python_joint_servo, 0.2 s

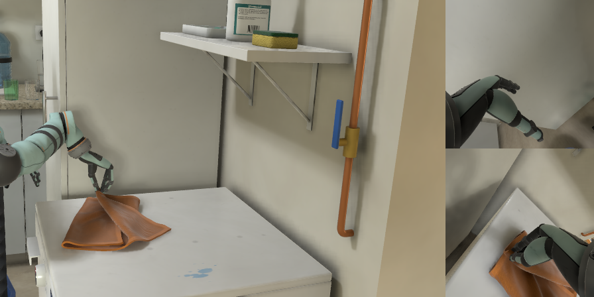R joints 26 58 -38 130 57 -106 107, 416 -248 896, 0 0 -100, 97 -24 0, 0, tips 13 31 105, 18 43 106, 3 43 106. L joints -35 15 -13 133 17 -65 30, 236 239 762, 0 0 -100, -100 0 0, 81, tips 13 10 103, 18 -89 104, 3 -89 105. Torso joints 280. Camera 156 -1658 1390, 39 89 -25, 92 -39 6
right.servo_j([0.462, 1.011, -0.655, 2.269, 1.001, -1.856, 1.868])
right.gripper.move(0.000)
right.move_thumb(0.013, 0.031, 0.105)
right.move_index(0.018, 0.043, 0.106)
right.move_middle(0.003, 0.043, 0.106)
left.servo_j([-0.604, 0.263, -0.226, 2.327, 0.300, -1.138, 0.531])
left.gripper.move(0.081)
left.move_thumb(0.013, 0.010, 0.103)
left.move_index(0.018, -0.089, 0.104)
left.move_middle(0.003, -0.089, 0.105)
torso.move(0.280)

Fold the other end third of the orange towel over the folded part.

right.servo_j([0.439, 0.999, -0.673, 2.258, 0.953, -1.829, 1.860])
right.move_thumb(0.017, 0.065, 0.087)
right.move_index(0.015, 0.021, 0.093)
right.move_middle(0.004, 0.031, 0.099)
